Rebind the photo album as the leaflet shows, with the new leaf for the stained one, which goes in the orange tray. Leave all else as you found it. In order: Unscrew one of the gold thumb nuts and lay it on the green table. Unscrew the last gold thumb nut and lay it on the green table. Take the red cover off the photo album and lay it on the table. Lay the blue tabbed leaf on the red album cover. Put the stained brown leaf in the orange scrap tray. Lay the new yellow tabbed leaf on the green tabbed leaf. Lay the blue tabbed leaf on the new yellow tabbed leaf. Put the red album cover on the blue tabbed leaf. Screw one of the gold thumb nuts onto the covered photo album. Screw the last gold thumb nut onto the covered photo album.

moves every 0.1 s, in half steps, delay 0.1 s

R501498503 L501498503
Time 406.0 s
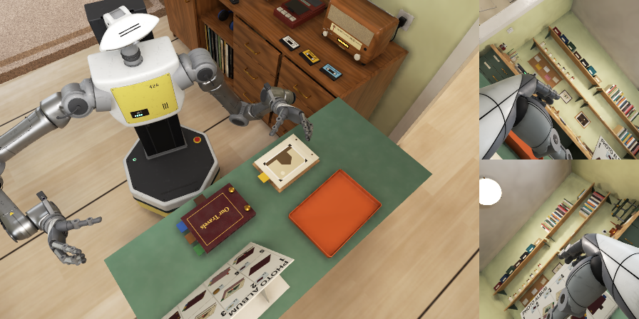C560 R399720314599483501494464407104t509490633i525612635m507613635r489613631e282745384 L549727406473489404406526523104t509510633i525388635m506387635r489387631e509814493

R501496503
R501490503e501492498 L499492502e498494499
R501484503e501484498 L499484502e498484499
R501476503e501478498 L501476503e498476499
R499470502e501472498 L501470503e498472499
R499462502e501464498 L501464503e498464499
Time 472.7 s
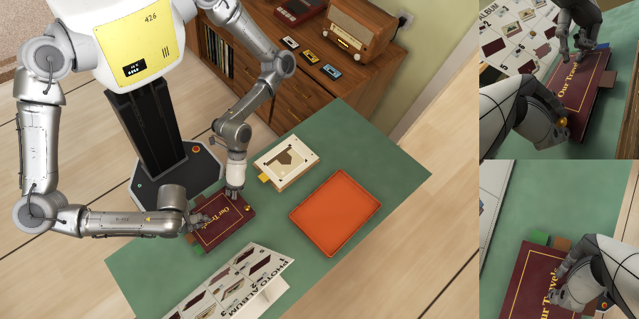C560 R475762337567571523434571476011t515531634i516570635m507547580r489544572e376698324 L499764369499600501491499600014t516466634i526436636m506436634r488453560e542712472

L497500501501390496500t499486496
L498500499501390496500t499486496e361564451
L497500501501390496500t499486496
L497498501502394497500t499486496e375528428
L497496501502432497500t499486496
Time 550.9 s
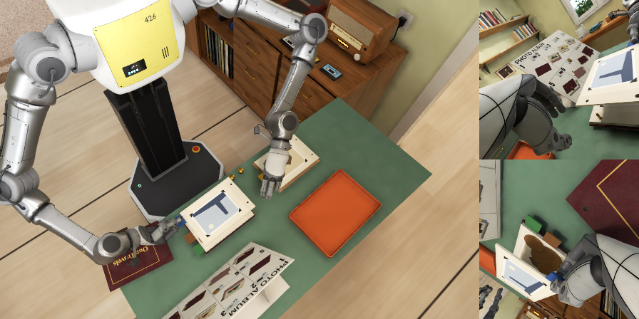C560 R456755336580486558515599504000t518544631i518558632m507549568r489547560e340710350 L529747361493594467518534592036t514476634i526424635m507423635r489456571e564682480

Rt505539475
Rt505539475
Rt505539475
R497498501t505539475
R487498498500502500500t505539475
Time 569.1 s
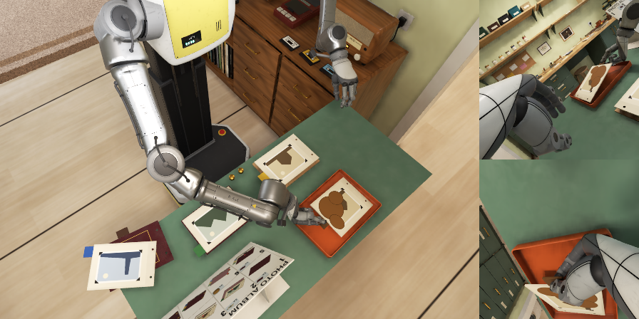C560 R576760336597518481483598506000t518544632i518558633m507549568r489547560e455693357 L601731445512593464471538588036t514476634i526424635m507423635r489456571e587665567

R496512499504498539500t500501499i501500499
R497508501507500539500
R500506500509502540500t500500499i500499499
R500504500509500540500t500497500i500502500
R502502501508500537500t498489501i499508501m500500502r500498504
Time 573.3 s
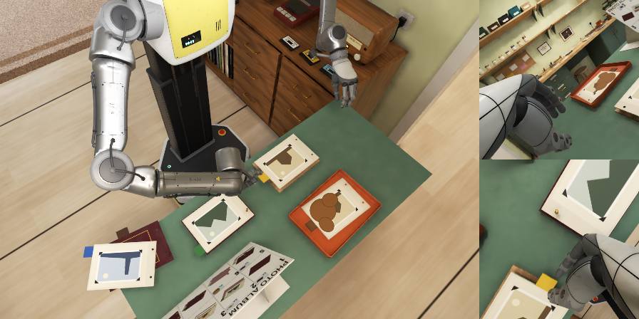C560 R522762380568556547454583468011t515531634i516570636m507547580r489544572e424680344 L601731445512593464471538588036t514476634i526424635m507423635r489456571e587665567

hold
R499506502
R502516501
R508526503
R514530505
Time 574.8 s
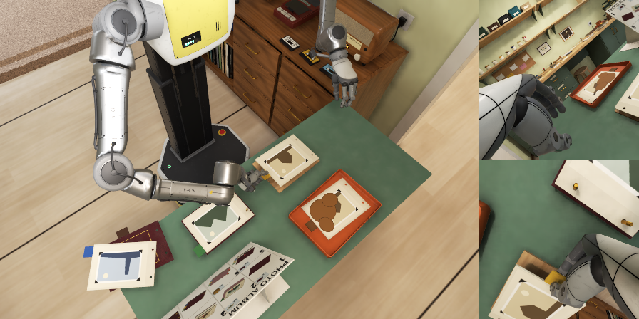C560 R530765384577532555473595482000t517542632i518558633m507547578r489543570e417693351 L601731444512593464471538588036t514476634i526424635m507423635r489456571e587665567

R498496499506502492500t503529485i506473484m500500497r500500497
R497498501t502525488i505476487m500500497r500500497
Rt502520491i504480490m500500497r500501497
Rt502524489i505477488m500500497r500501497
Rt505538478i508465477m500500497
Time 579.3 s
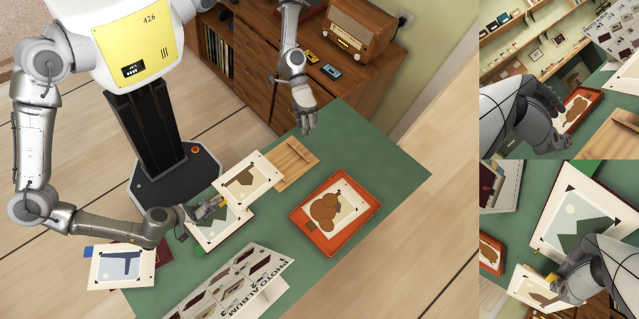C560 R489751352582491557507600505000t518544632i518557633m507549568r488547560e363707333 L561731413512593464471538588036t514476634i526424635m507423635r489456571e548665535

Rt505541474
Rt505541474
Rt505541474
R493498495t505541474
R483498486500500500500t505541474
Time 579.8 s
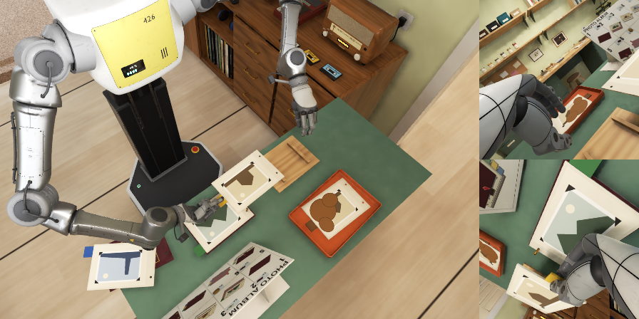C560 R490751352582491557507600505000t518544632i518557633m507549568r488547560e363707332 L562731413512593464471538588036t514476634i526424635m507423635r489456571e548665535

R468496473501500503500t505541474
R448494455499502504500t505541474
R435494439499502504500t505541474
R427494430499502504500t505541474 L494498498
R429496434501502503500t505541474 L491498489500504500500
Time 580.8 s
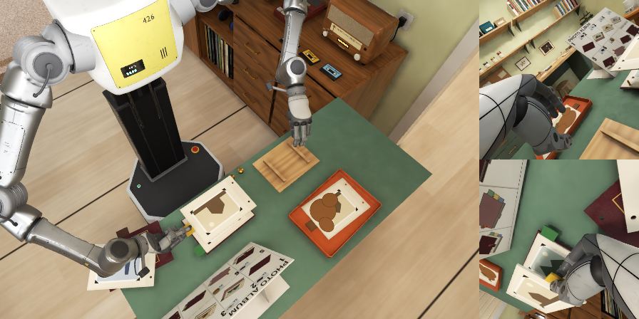C560 R464751327583497555501600504000t518544632i518557633m507549568r488547560e346697331 L554732400506593464486537592036t514476634i526424635m507423635r489456571e553667526

R497498501t505541474 L446506417502534501500
Rt505541474 L446508417502534501500
Rt505541474 L448510421502530501500
Rt505541474 L452514426502524501500
Rt505541474 L458522435502516501500
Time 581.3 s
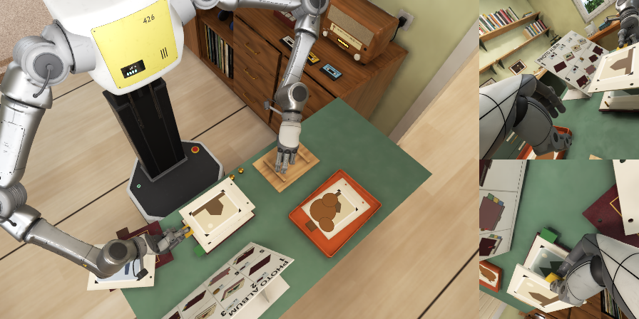C560 R463751326583497555501600504000t518544632i518557633m507549568r488547560e346697331 L539736377495594465513535593036t514476634i526424635m507423635r489456571e564669500

Rt505541474 L462530445500510500500
Rt505541474 L467532453e496536439
Rt505541474 L472532459
Rt505541474 L478528468
Rt505541474 L485518480
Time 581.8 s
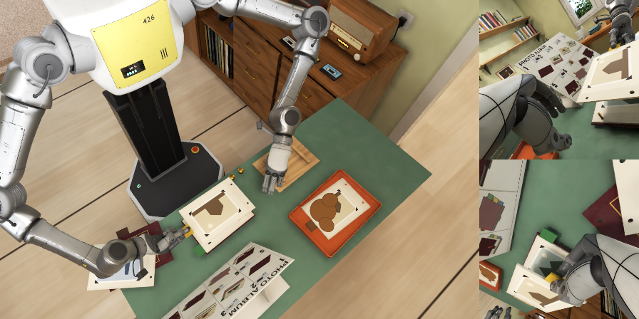C560 R463751326583497555501600504000t518544632i518557633m507549568r488547560e346697331 L530745363493594466519534592036t514476634i526424635m507423635r489456571e565677482

Rt505541474 L491508492
Rt505541474 L497502498
Rt505541474
Rt505541474
Rt505541474
Rt505541474
Rt505541474
Rt505541474
Rt505541474 L499498504
Rt505541474
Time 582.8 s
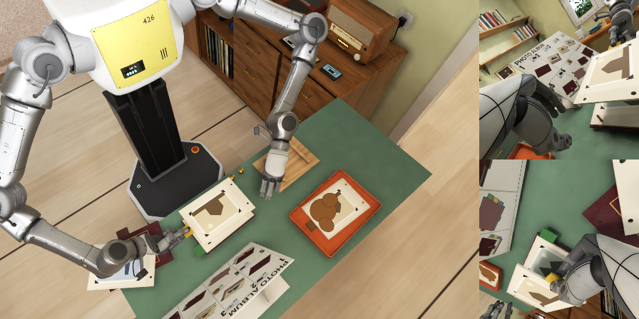C560 R463751326583497555501600504000t518544632i518557633m507549568r488547560e346697331 L529747360493594466519535592036t514476634i526424635m507423635r489456571e564680479

Rt505541474
Rt505541474
Rt505541474
R499510502t505541474
R500524500501498498500t505541474
R501540498t505541474
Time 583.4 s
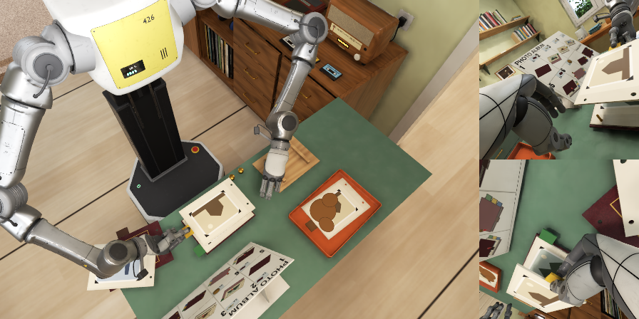C560 R463753326583496556501600504000t518544632i518557633m507549568r488547560e346698332 L529747361493594466519535592036t514476634i526424635m507423635r489456571e564680479

R501550498503498499500t505541474
R502542501t505541474
R501524503499500502500t505541474
R497512501t504541474 L499498502
R497506501496500502500t504541474
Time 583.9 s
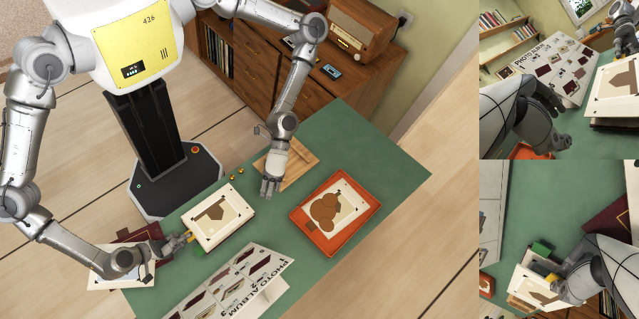C560 R464763326582496557501600505000t518544632i518557633m507549568r488547560e351704334 L529747361493594466519535592036t514476634i526424635m507423635r489456571e564680479

R499500502498500503500t504541474
R500498500499500502500t504541474
R503498499t504541474
R503498502500500500500t504541474
R501498506t504541474
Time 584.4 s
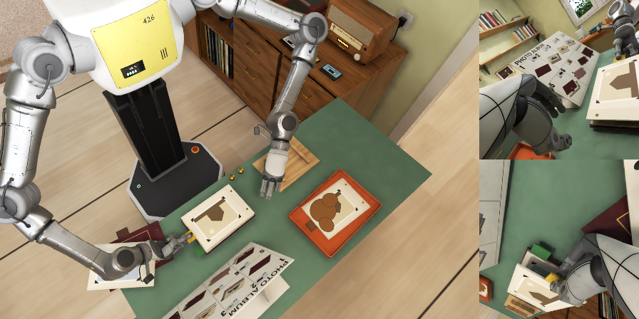C560 R464763325582498557499600504000t518544632i518557633m507549568r488547560e351703334 L529747361493594466519535592036t514476634i526424635m507423635r489456571e564680479

R500496507499500502500t504541474
R498496506t504541474
R497498505t504541474
R494502501t504541474
Rt504541474
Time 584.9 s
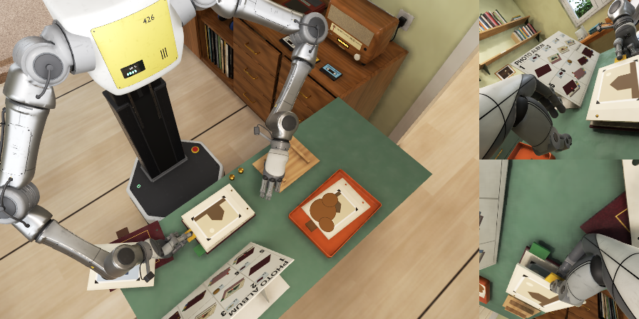C560 R464763326582500557498600503000t518544632i518557633m507549568r488547560e351703334 L529747361493594466519535592036t514476634i526424635m507423635r489456571e564680479

R498498499t504541474
R499496497497500501500t504541474
R500496500496500502500t504541474
R501498503498500503500t504541474
R502498504497500505500t504541474
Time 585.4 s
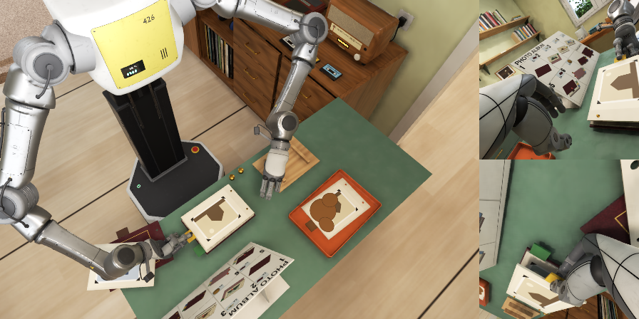C560 R464764326582502557497600501000t518544632i518557633m507549568r488547560e351702333 L529747361493594466519535592036t514476634i526424635m507423635r489456571e564680479

R502498504497500505500t504541474
R501498503498500503500t504541474
Rt504541474
Rt504541474
Rt504541474
Rt504539476i509460473
Rt502533482i507466479
R499498502496500502500t500524489i505474487
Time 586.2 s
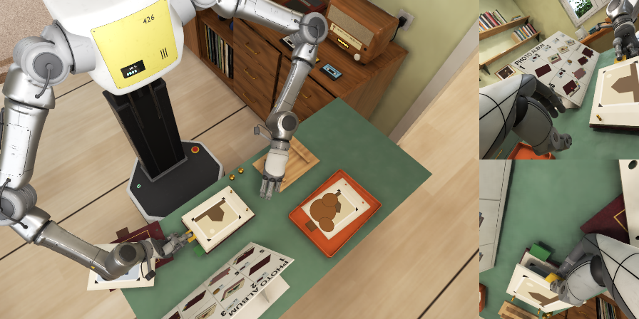C560 R464764326582506557494600499000t518544632i518557633m507549568r488547560e351700331 L529747361493594466519535592036t514476634i526424635m507423635r489456571e564680479

R497502501490500508500t500510497i502490496
R497504501487500513500t500501500i500501500
R499506502484500520500t500501499
R501508503480498525500t500502499
R502506501479498527500t500501499
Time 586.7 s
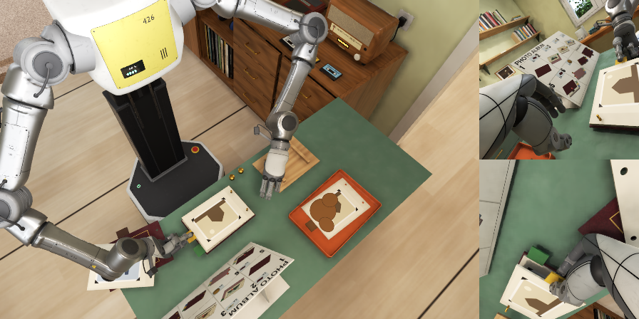C560 R464766326581519555484598490000t517542633i518559634m507549568r488547560e352695327 L529747361493594466519535592036t514476634i526424635m507423635r489456571e564680479

R501504503480500530500t500500499i500500499
R501502503480500530500t499495499i499504499m500500501
R501502503481498528500t498490501i498509500m500501504r500498505e549458464
R502502501487498523500t498490502i498511501m500499507r500499505
R502500501491500516500t499495502i498510502m500499504r501499506
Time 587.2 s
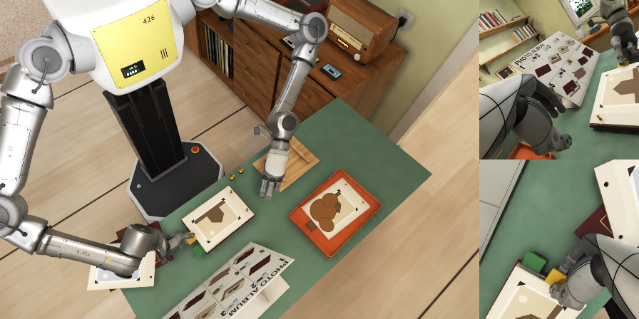C560 R464769326572549549460587472003t517537632i517564633m507549570r488546561e361683317 L529747361493594466519535592036t514476634i526424635m507423635r489456571e564680479

R499500502494500508500i499508501m500497505r501499505
Ri499508502m500499505r500499505
Ri499508501m499500505r500498504
Rm499500502
Ri498508501m500501502
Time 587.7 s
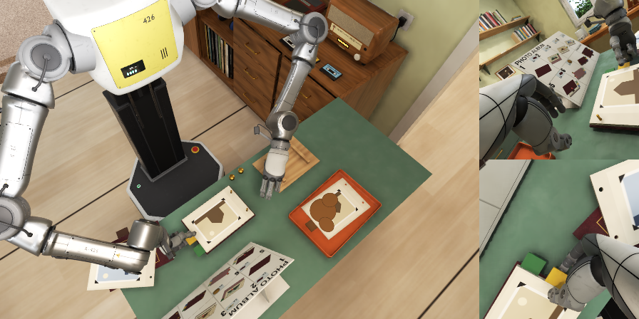C560 R464769326569556547454583468010t516532634i516570635m507547578r489544570e365680315 L529747361493594466519535592036t514476634i526424635m507423635r489456571e564680479

R494500498i498509502
R488500497
R478498490
R468494483
R459484479501502498500i499508501
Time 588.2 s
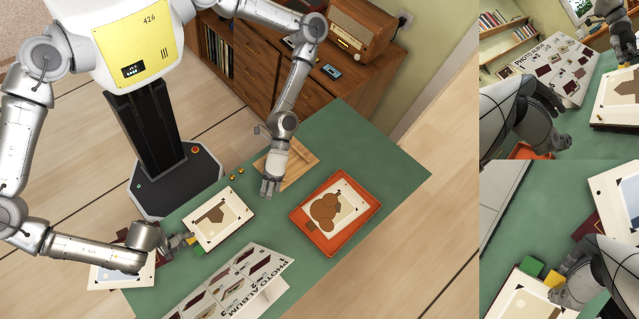C560 R462769324568556547454583468011t516532634i516571635m507547580r489543571e363680315 L529747361493594466519535592036t514476634i526424635m507423635r489456571e564680479

R449476479502506497500
R436474483503512492500i500499500
R425478490503520488500i501493499
R416488496506526485500i501492499
R409496498507530483500i501494499
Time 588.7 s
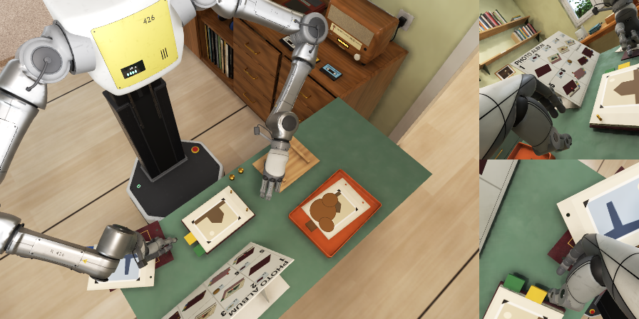C560 R447764319575552541455586474013t516532634i516576636m507547580r489543571e347673317 L529747360493594466519535592036t514476634i526424635m507423635r489456571e564680479

R406500499505532482500
R406500499505532482500
R407500501506532480500
R407502501506532480500t500499500
R405502500504528483500
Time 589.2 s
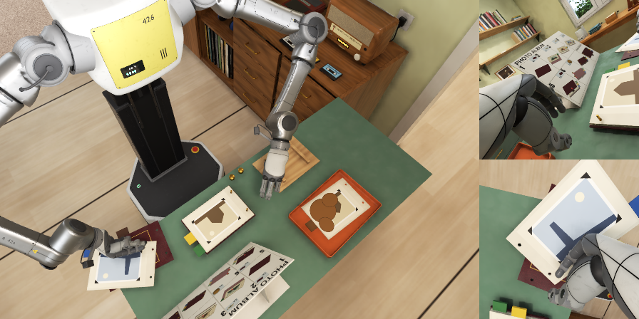C560 R423763317591537519464593491011t516532634i517570635m507547580r489543571e321667331 L529747360493594466519535592036t514476634i526424635m507423635r489456571e564680479

R400502497502522487500
R396500496501514491500
R394500495500508493500t500499500i500501500
R391500493
R392500494499502494500t500499500
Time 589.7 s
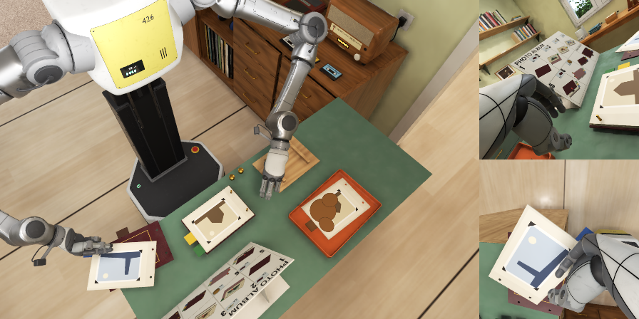C560 R395763315596527504473596499012t515531634i517570635m507547580r489543571e302667353 L529747361493594466519535592036t514476634i526424635m507423635r489456571e564680479

R397502495
R402506494
R426512498499500497500
R454520500499500497500
R480520501
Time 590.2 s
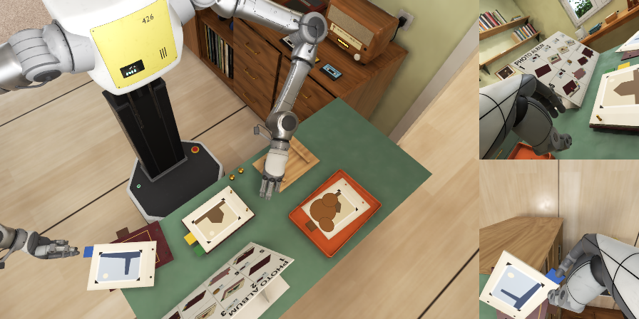C560 R369764313597525504475597499013t515530634i517571635m507548580r489543571e295668367 L529747361493594466519535592036t514476634i526424635m507423635r489456571e564680479

R497516501
R503508502
hold
hold
hold
hold
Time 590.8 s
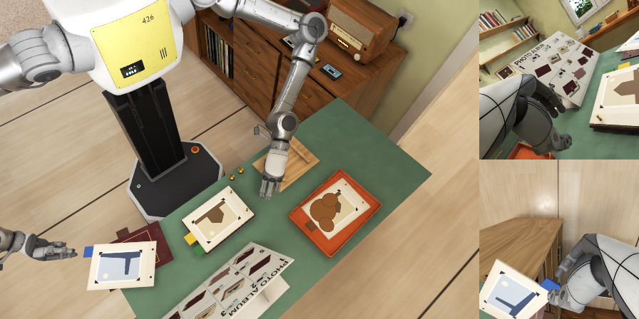C560 R367768313597524504476597499013t515530634i517571635m507548580r489543571e295671369 L529747360493594466519535592036t514476634i526424635m507423635r489456571e564680479

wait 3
R505504503
R510510507
R516520511500502500500
R523526513499502497500t500501500i499500500
R526522511499502494500t500504499i500497499m500499499
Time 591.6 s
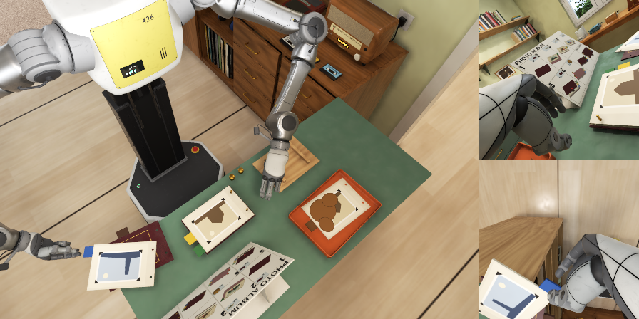C560 R370771314597524503476597500013t515530634i517571635m507548580r489543571e296674369 L529747360493594466519535592036t514476634i526424635m507423635r489456571e564680479

R530514506500502490500t500501500i500499500m500499500
R531508504501500488500t500503499i500497499
R532504503501500488500t500510498i501491498m500500498r500501497
R527502504500500490500t500500501i500500501m499500500r500501500e510520500
R517500504499500494500t500506499i501495499m500500499r500500499
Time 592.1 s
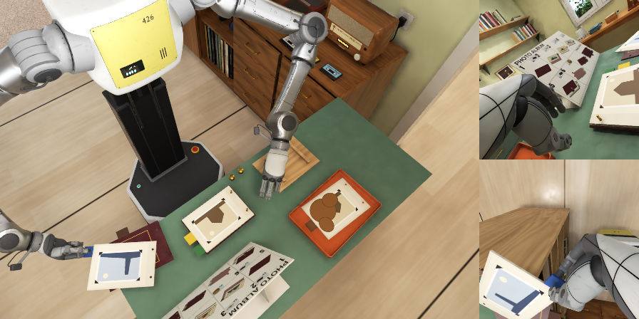C560 R378775315599514502486599500002t516537633i517564634m507547579r489544570e300684371 L529747360493594466519535592036t514476634i526424635m507423635r489456571e564680479

R508498503499500497500t499495501i499504501m500500501r500500502
hold
Rr500500501
Rt500500501i500500501
Rt501504500i501497500
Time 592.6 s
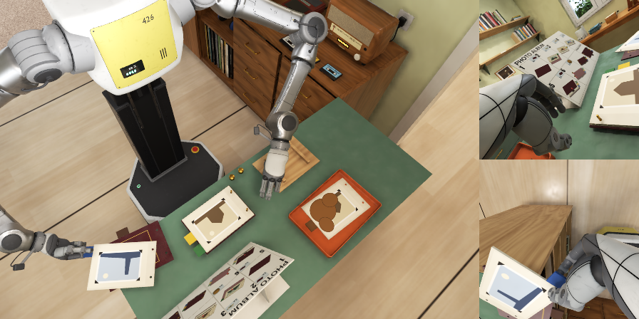C560 R379775315599512502488599500008t516533634i516568635m507547580r489544571e300685371 L529747360493594466519535592036t514476634i526424635m507423635r489456571e564680479

Rt501505500i501495500
Rt501505500i500495500
Rt501504500i500496500
Rt500504500i500495500
Rt500499500i501495500
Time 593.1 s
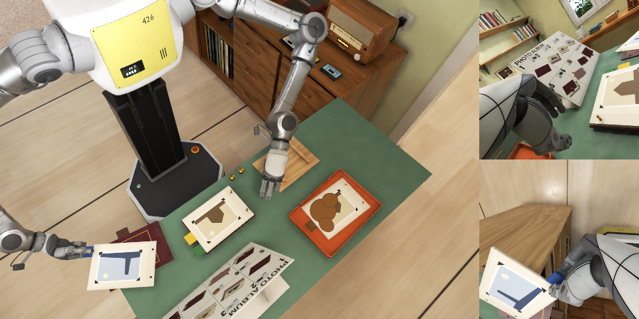C560 R379775315599512502488599500000t517539634i517562636m507547580r489544571e300685371 L529747360493594466519535592036t514476634i526424635m507423635r489456571e564680479

Rt500499500i501495500
Rt501506498i501495498
R499494502499500497500t503524491i504480490m500500498r500500498
R499488502498500492500t506540479i508464477m500500496r500500497
R501482503499500484500t507548470i511455466r500500497
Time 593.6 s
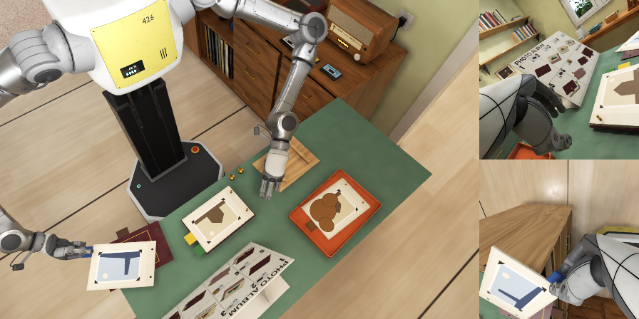C560 R379774315599510502490599500000t517542634i518556635m507547579r489544570e300685372 L529747360493594466519535592036t514476634i526424635m507423635r489456571e564680479

R501474503499500480500t507546470m500500497r500500497
R499462502500500483500t507545471m500500497r500500497
R501452503499500487500t506544472i511454465m500500497r500500497
R502446501498500492500t506543472m500500497r500501497
R501446503499500494500t506543472m500500497r500501497
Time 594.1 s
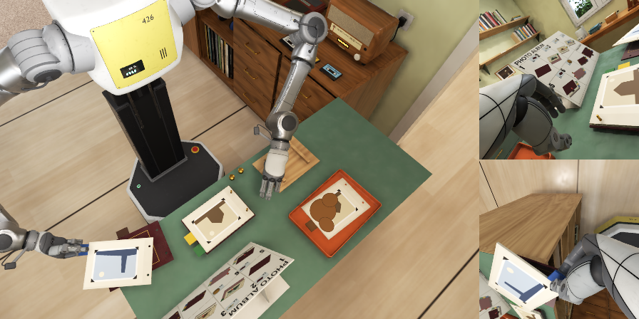C560 R379764315600497502503600499000t518545633i518558635m507547573r489544565e299686376 L529747360493594466519535592036t514476634i526424635m507423635r489456571e564680479

R499456502498500496500t505543472m500500497r500501497
R499470502t505543473m500500497r500501497
R501486503t505542473m500501497
Rt505542473r500501498
Rt505542472i511453464
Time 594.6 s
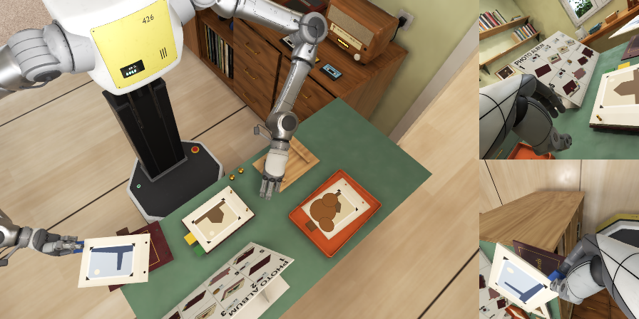C560 R379756315600496502504600498000t518545633i518558635m507548569r489546561e296680377 L529747360493594466519535592036t514476634i526424635m507423635r489456571e564680479

Rt505542473m500501499
R502496504t505542473
R514494505498496499500t505542473
R529494508498490499500t505542473
R554492513497482501500t505542473
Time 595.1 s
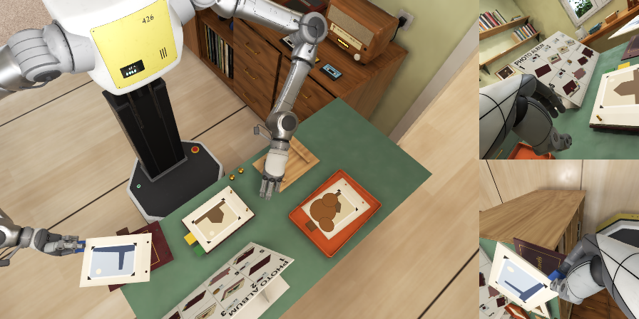C560 R381756315600495505505600498000t518545633i518559635m507549568r489546560e296680377 L529747361493594466519535592036t514476634i526424635m507423635r489456571e564680479

R577488519496476502500t504542473
R592484522495470504500t504542473i511452464
R600482525497468505500t504541473
R604482525497466505500t504541473
R605484524495466504500t504541473e553502415
